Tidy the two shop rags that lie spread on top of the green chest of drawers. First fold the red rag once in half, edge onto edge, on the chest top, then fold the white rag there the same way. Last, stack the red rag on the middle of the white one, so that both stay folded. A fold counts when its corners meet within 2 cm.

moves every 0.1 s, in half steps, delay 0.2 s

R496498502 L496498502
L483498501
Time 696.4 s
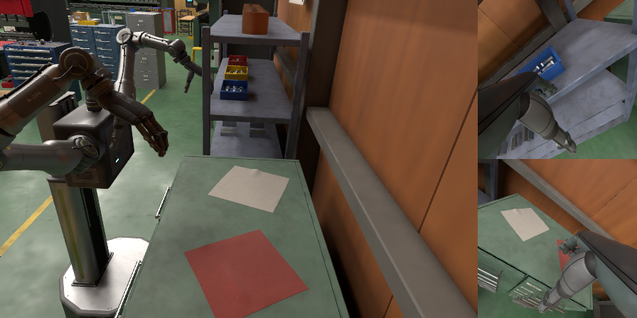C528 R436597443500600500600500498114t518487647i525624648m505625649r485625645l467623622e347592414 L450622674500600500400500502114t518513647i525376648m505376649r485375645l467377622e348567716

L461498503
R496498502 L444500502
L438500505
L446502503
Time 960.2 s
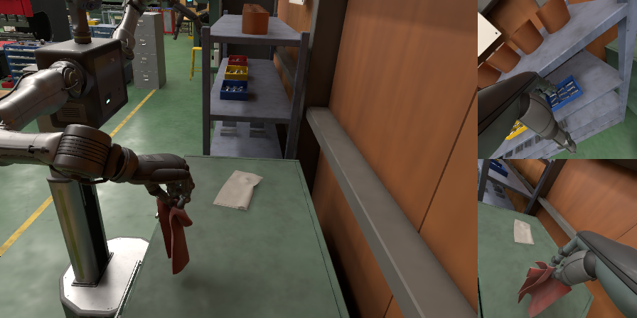C528 R469606395522596518575472560000t518547649i529561650m503558649r488551567l474550561e366574401 L439553674500600500400500502114t518513647i525376648m505375649r485375645l467377622e354523735

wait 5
R500506504
R506516508
R520530519
R531540529502498499500
R545544539501498497500
R551544547503500496500
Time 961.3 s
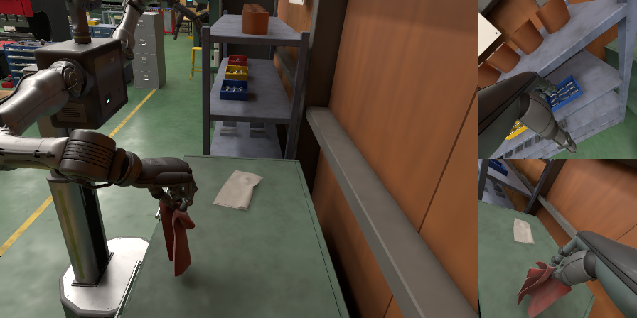C528 R471610396522596518575472560000t518547649i529561650m503558649r488551567l474550561e367577401 L439553674500600500400500502114t518513647i525376648m505375649r485375645l467377622e354523735

R554546550504500494500
R552548549506500493500
R551550547505500491500
R550552545505500491500
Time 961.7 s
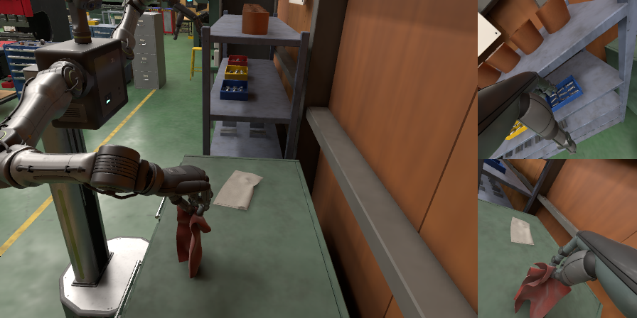C528 R481618404523595520574469560000t518547649i529561650m503558649r488551567l474550561e373587403 L439554674500600500400500502114t518513647i525376648m505375649r485375645l467377622e354523735

R550554545505500491500
R550556545506500493500
R550554545506502493500
R547554544506502493500
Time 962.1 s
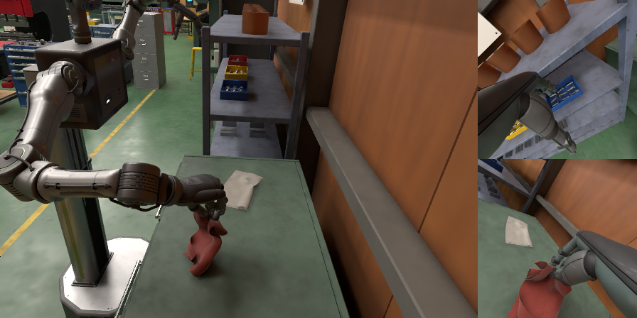C528 R490627411528593523572464559000t518547649i529561650m503558649r488551567l474550561e380598406 L439553674500600500400500502114t518513647i525376648m505375649r485375645l467377622e355523735

R544550541505500491500
R537542536505500491500
R528532527504500494500
R518522520
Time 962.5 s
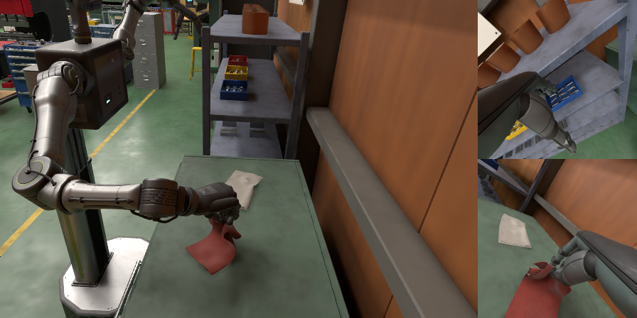C528 R498636418531591526571459558000t518547649i529561650m503558649r488551567l474550561e386609411 L439553674500600500400500502114t518513647i525376648m505375649r485375645l467377622e354523735

R510512513503500496500
hold
hold
hold
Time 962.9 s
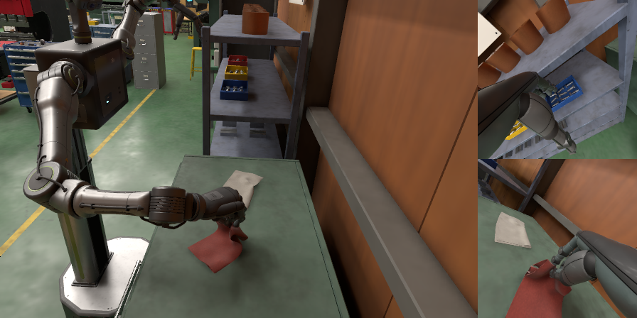C528 R502640421533590527570457557000t518547649i529561650m503558649r488551567l474550561e389614414 L439553674500600500400500502114t518513647i525376648m505375649r485375645l467377622e354523735

hold
hold
hold
R497496499
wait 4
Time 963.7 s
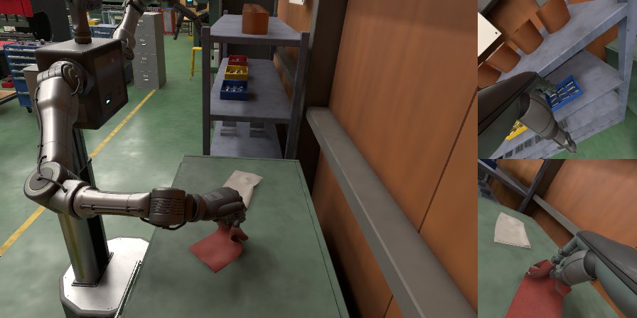C528 R502640421534590528570456557000t518547649i529561650m503558649r488551567l474550561e390614415 L439553674500600500400500502114t518513647i525376648m505375649r485375645l467377622e354523735

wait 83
R507500510494500505500
R517504518490500511500
R529506528484500518500
R534508530480502523500
R533508529479502525500
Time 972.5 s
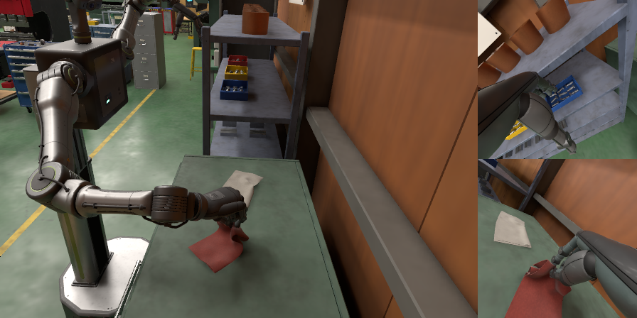C528 R503641422532591526571459558000t518547649i529561650m503557649r488551567l474550561e392614415 L439553674500600500400500502114t518513647i525376648m505375649r485375645l467377622e354523735

R527512525479502525500
R513522514482500522500
R500532504483500519500
R489536496483500519500
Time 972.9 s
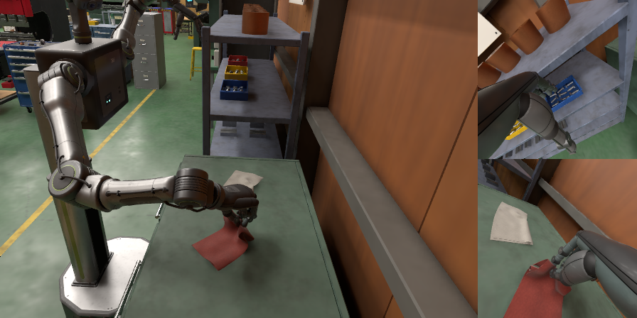C528 R509643426518597515576476561000t518547649i529561650m503557649r488551567l474550561e402615421 L439554674500600500400500502114t518513647i525376648m505375649r485375645l467377622e354523735

R489534494481500520500
R491524495484500518500
R495516498487500515500
R495510498
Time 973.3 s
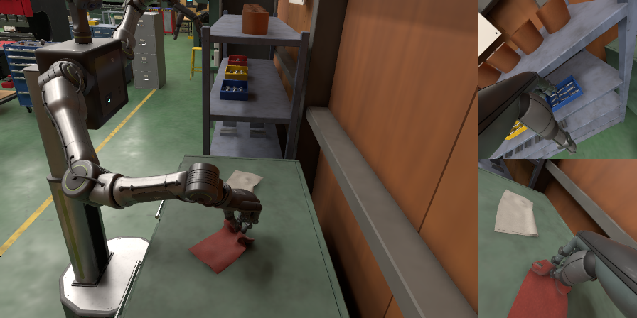C528 R508649425507600505578491562000t518547649i529561650m503557649r488551567l474550561e407616424 L439553674500600500400500502114t518513647i525376648m505375649r485375645l467377622e355524735

hold
R496500500
hold
hold
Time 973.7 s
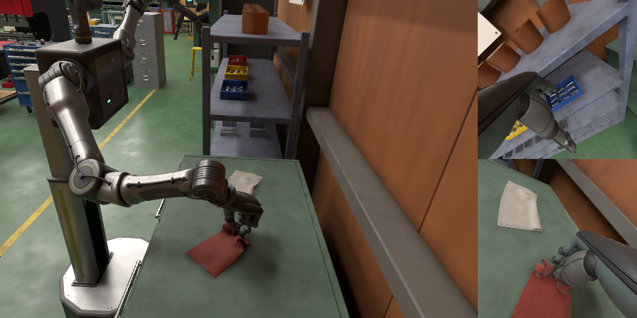C528 R507651425500600500578500562000t518547649i529561650m503557649r488551567l474550561e410616426 L439554675500600500400500502114t518513647i525376648m505375649r485375645l467377622e355523735

hold
R498502501
R498506501
R498508501
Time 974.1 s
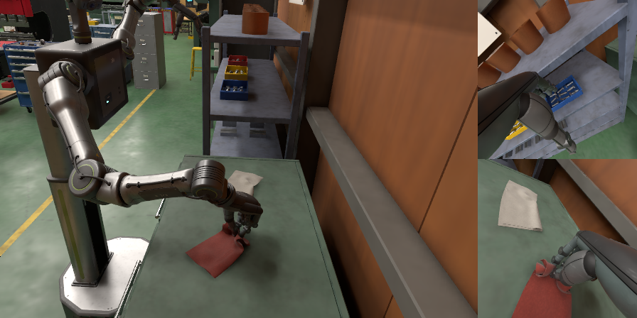C528 R507651425500600500578500562000t518547649i529561650m503557649r488551567l474550561e410616426 L439553674500600500400500502114t518513647i525376648m505375649r485375645l467377622e354523735

R497510499
R497510499
R498510501
R498510501
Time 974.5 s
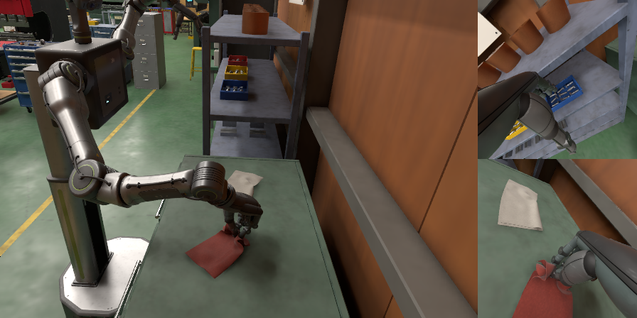C528 R507652425500600500578500562000t518547649i530561650m503557649r488551567l474550561e410617426 L439553674500600500400500502114t518513647i525376648m505375649r485375645l467377622e354523735

hold
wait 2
Rt502523491i496490496m503491495l500500501
Rt500504497i499505500m504506499r500498505l501498503
Rt500483499i501521500m502523501r500497510l501499505
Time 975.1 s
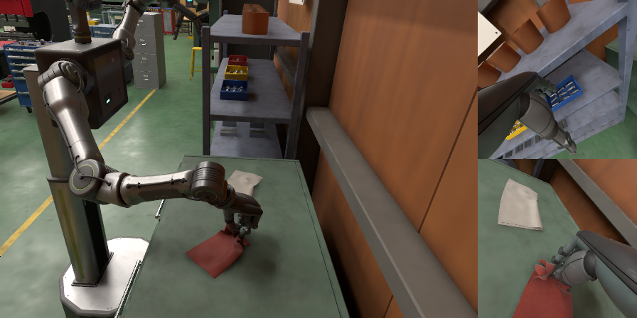C528 R507653425500600499578500562000t518547649i530561650m503557649r488551567l474550561e410617426 L439554675500600500400500502114t518513647i525376648m505375649r485375645l467377622e355523735

Rt499475500i500524500m502530501r500498506l501498505
Rt498472501i499522499m502529501r500500503
R496506500t499477500i498519498m502521499r500500502l500500502
Rt499483499i498513498m502514499l500500502
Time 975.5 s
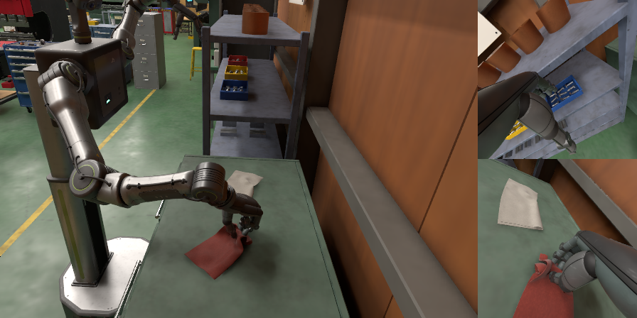C528 R507653425500600500578500562023t519537647i529578650m506577649r488548575l475548566e410617426 L439554675500600500400500502114t518513647i525376648m505375649r485375645l467377622e355523735

Rt500487499i499505499r500500502l500500502
R496506500i501496501m500497501r500500502l500500502
R496508500t501497500i501494501m499492501l500500502
R496510500t501500501i501495501m499492501
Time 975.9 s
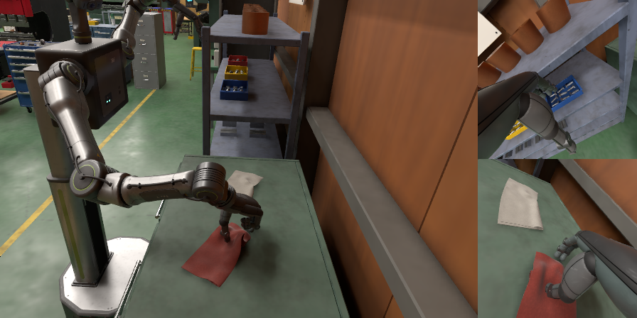C528 R507653425500600499578500562065t517515647i527597648m509599648r488548577l474547568e410617427 L439554675500600500400500502114t518513647i525376648m505375649r485375645l467377622e354523735

R497512499t501502502
Rt501504502l501499501
R497514499t502505502
R497516499t502506501
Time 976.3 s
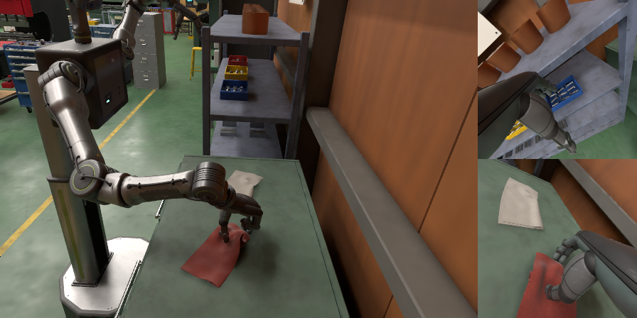C528 R507653425500600499578501562059t517514647i528590649m508591649r488548578l474547570e410617427 L439554675500600500400500502114t518513647i525376648m505375649r485375645l467377622e354523735

Rt502507501
Rt502508499i500497500m500496499l500500499
Rt502518497i499492499m499491498r500500497l500500497
R498514501t502527495i499488498m499488497l501500497
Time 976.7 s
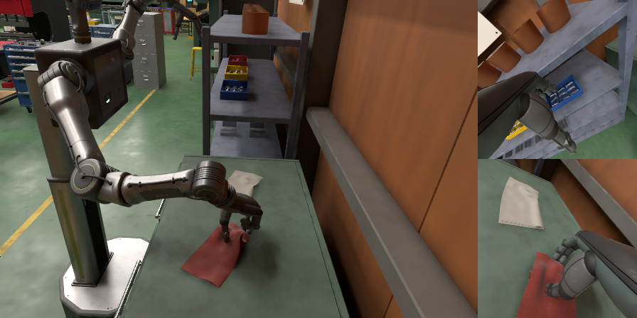C528 R507653425499600498578502562056t517516649i528590649m508590649r488548578l475546571e411617427 L438554675500600500400500502114t518513647i525376648m505375649r485375645l467377622e355523735

Rt502521497r500500496l501501497
Rt501508500i500495500m500495500r500500497l501501497
R498510501t500497502r500500497l501501497
R498512501t500494502m500499501r500500497l500501497
